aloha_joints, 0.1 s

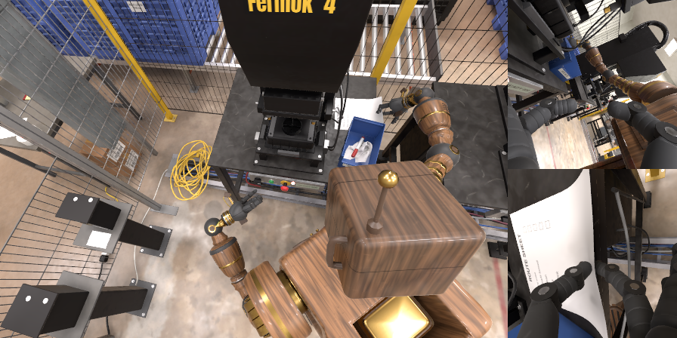R joints 9 67 49 -84 67 -88, 486 -749 29, 49 20 -85, -61 -62 -50, 0, tips 0 -10 146, 23 95 136, 0 7 149, -23 93 137. L joints -1 12 114 108 -86 84, 406 58 194, -6 -99 10, -45 11 89, 33, tips 0 26 129, 23 -102 129, 0 -25 131, -23 -102 129. Torso joints 832. Camera 102 169 1161, 40 -14 -90, -54 -83 -11
[-0.024, 0.216, 1.984, 1.882, -1.506, 1.474, 0.26, 0.000, 0.026, 0.129, 0.023, -0.102, 0.129, 0.000, -0.025, 0.131, -0.023, -0.102, 0.129, 0.151, 1.163, 0.850, -1.458, 1.170, -1.538, 0.00, 0.000, -0.010, 0.146, 0.023, 0.095, 0.136, 0.000, 0.007, 0.149, -0.023, 0.093, 0.137, 0.832]

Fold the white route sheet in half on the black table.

[-0.026, 0.214, 1.986, 1.881, -1.508, 1.475, 0.26, 0.000, 0.026, 0.129, 0.023, -0.103, 0.129, 0.000, -0.024, 0.130, -0.023, -0.102, 0.130, 0.139, 1.183, 0.879, -1.459, 1.174, -1.507, 0.00, 0.000, -0.003, 0.143, 0.023, 0.092, 0.137, 0.000, -0.004, 0.144, -0.023, 0.091, 0.138, 0.832]
